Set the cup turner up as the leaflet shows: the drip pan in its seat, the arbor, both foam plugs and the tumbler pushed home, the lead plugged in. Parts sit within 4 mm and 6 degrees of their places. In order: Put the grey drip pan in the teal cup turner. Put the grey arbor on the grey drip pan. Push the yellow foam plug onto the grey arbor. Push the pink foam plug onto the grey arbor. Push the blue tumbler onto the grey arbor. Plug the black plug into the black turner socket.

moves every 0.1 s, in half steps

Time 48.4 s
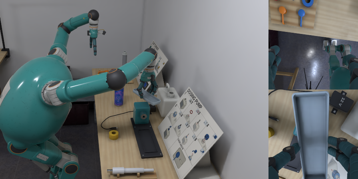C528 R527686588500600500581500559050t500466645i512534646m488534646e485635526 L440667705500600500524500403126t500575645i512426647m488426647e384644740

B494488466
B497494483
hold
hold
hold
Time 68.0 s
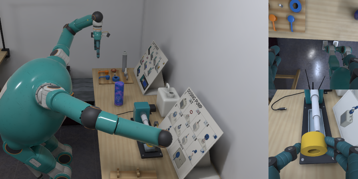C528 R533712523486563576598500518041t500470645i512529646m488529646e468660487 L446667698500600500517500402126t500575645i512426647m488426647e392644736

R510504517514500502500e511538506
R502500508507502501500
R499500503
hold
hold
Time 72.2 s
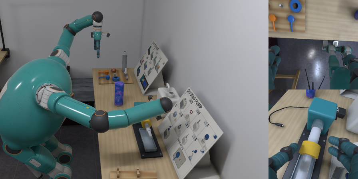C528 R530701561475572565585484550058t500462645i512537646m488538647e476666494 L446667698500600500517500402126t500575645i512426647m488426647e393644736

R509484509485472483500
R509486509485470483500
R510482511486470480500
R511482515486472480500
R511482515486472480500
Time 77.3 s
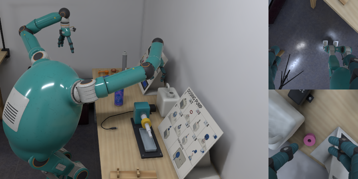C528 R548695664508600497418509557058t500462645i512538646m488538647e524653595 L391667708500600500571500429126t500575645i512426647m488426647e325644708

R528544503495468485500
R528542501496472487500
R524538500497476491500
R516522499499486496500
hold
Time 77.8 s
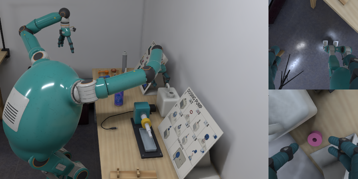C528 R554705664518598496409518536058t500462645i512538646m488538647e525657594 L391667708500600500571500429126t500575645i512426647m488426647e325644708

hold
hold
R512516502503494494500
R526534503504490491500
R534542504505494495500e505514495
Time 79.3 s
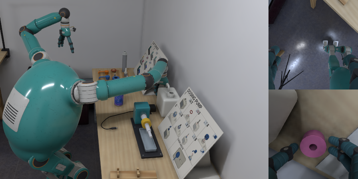C528 R560728669511599503426506567058t500462645i512538646m488538647e525669598 L391667708500600500571500429126t500575645i512426647m488426647e326644709

hold
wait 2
Rt500504500i500496500m500496500
Rt500512500i500488500m500488500
Rm500488500
Rt500504500i500497500m500497500
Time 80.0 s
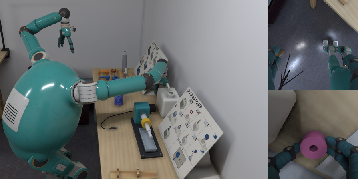C528 R560728669511599503426506567044t500469645i512530646m488530647e525670598 L391667708500600500571500429126t500575645i512426647m488426647e326644709

Rt500507498i500496499m500496498
Rt500518494i500488497m500488496
Rt500527490i500479494m500479494
hold
R500498500t500526491i500478494m500478494
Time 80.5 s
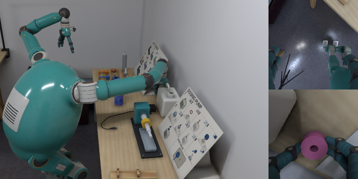C528 R560728669511599503426506567041t500471644i512530646m488530646e525670598 L391667708500600500571500429126t500575645i512426647m488426647e326644709

R504488501500496500500i500478494
R508474501500492500500
R510468500500488498500
R511468498499484496500
R511470494499480496500
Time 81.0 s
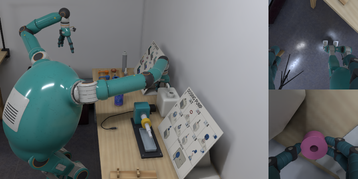C528 R562722669512599504420507560041t500471644i512529646m488529646e525667598 L391667708500600500571500429126t500575645i512426647m488426647e326644709

R509466494499478494500
R508462491499476492500e505472483
R504454489498474489500
R497438483500474490500
R487426481499478492500
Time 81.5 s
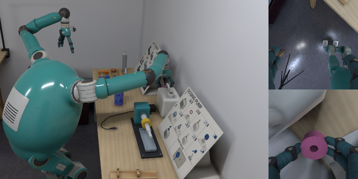C528 R563710666519598507410515540041t500471644i512529646m488529646e527660593 L391667708500600500571500429126t500575645i512426647m488426647e325643708

R479414482500490498500
R469418480499504506500
R465426481500516514500
R464438485501526518500
R468452486500530520500
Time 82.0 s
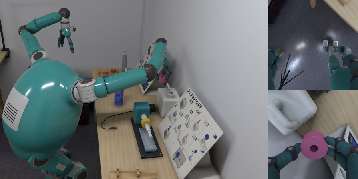C528 R555689662513599507411508546041t500471644i512529646m488529646e526651589 L391667708500600500571500429126t500575645i512426647m488426647e325643708

R472462485500530520500
R477470484500528520500e497484495
R481476482500528520500e497486491
R483482483501526518500
R484484485501524516500
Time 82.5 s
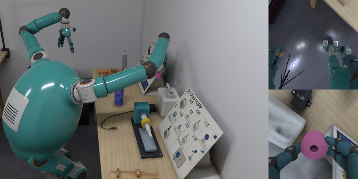C528 R548682657496600506427493567041t500471644i512529646m488529646e526648587 L391667708500600500571500429126t500575645i512426647m488426647e326644709

R486486485501522514500
R490492486500518514500
R493496493501510508500
hold
hold
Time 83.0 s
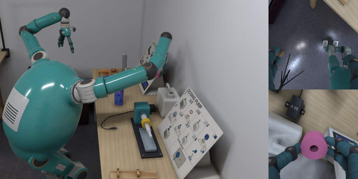C528 R546679655488599508437486576041t500471644i512529646m488529646e527648585 L391667708500600500571500429126t500575645i512426647m488426647e326644709

hold
B499500497
B498499488
R500500498 B495498474
B493497461
B491496450
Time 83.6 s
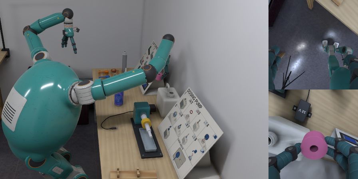C528 R549680642489599509442486580041t500471644i512529646m488529646e525648574 L399667707500600500566500425126t500575645i512426647m488426647e333644711

B489495440
B487495432
B486495427
B485494425
B486494425
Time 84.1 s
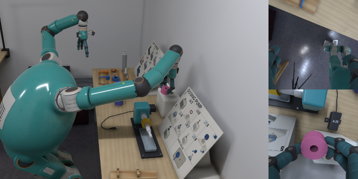C528 R555679594491599512464486592040t500471644i512529646m488529646e514648534 L425667695500600500545500410126t500575645i512426647m488426647e363644716

B486495428
B487495433
B489495441
B491496450
B493497461
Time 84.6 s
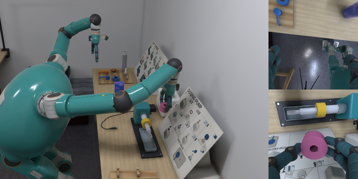C528 R548679549494599514487486598040t500471644i512529646m488529646e495648501 L447667678500600500522500402126t500575645i512426647m488426647e391644713

B495498474
R501500502498500501500 B498499488
R501500502
Ri500478493
hold
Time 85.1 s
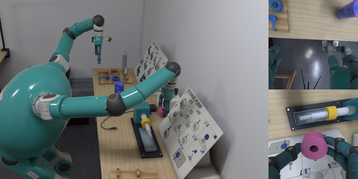C528 R546680541495599513492486599040t500471644i512529646m488529646e490648495 L451667674500600500517500402126t500575645i512426647m488426647e397644712

hold
R489504481508506507500
R479510464516512515500
R475516450520516519500
R475518450522518523500
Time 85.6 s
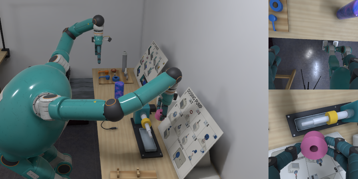C528 R542681535487596523501477597040t500471644i512529646m488529646e488651488 L451667674500600500517500402126t500575645i512426647m488426647e397644712

R474520455524518524500
R475522456524520524500
R479524459524520524500
R480526463524518524500
R483530468523518525500
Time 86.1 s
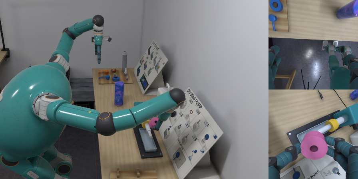C528 R535687524473584547525459588040t500471644i512529646m488529646e482658475 L451667674500600500517500402126t500575645i512426647m488426647e397644712

R485530472523518525500
R488530475524518524500
R490532478524520524500
R492534484524520524500e483524477
R493534486524518524500
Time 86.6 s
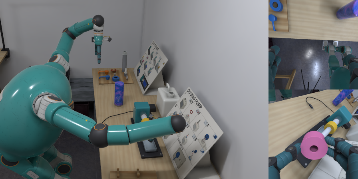C528 R532695518467564569550449570040t500471644i512529646m488529646e478666467 L451667674500600500517500402126t500575645i512426647m488426647e397643712

R495534489524518522500
R497538495524518524500
R502536499524518524500
R504538503524520524500e492550493
R505536506522520523500e490560493
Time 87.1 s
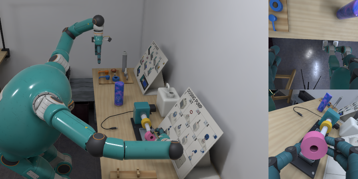C528 R532704518469539587572449548040t500471644i512529646m488529646e475677464 L451667674500600500517500402126t500575645i512426647m488426647e397643712

R507538510522518523500e491566500
R509536515524518522500e494566505
R511534519524518522500e490564507
R508526523519516518500e489554505
R502518523513510514500e488542503
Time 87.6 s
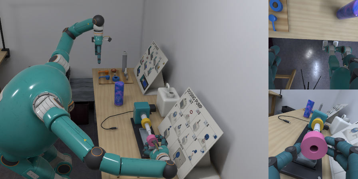C528 R534713522479515597587458525040t500471644i512529646m488529646e473694465 L451667674500600500517500402126t500575645i512426647m488426647e397644712

R500508515e494522501
Re498510501
hold
hold
R497502508505502502500
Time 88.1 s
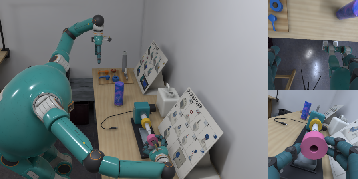C528 R535714524480512597589460523040t500471644i512529646m488529646e472697465 L451667674500600500517500402126t500575645i512426647m488426647e397644712

R496502515510504502500
R496502520e488520499
R498498519502502499500e493516499
R498500510e496508500
R499500503
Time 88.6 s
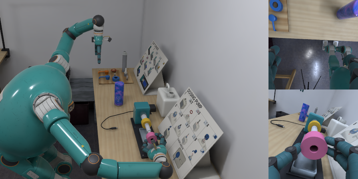C528 R534714528483508598590460519040t500471644i512529646m488529646e470700465 L451667674500600500517500402126t500575645i512426647m488426647e397644712

hold
hold
R496500515
R495500531e496520506
R493500541e497530512
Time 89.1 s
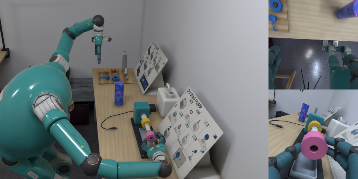C528 R533714531483508598589460519040t500471644i512529646m488529646e469702466 L451667674500600500517500402126t500575645i512426647m488426647e397644712

R493500541e497530512
R494500534502498499500e499524512
R496500524e500516509
R497500517e500508504
R497500512500500500500e499504503
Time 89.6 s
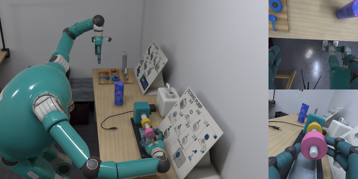C528 R532714537482507598589459519040t500471644i512529646m488529646e469707468 L451667673500600500517500401126t500575645i512426647m488426647e397644712

R500498504e500506504
R500498496e500506504
R500498496
R501498497
hold
hold
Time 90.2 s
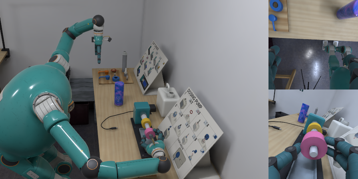C528 R532714537482507598589459519040t500471645i512529646m488529646e469708469 L451667674500600500517500402126t500575645i512426647m488426647e397644712

Rt500514496i500489497m500489498
R501494497t500501500i500499500m500499500e500506504
R501476497t500499500i500501500m500501500e500506504
R498460501501498497500t500498500i500503500m500503500
R490460511497494488500t500499499i500505500m500504500
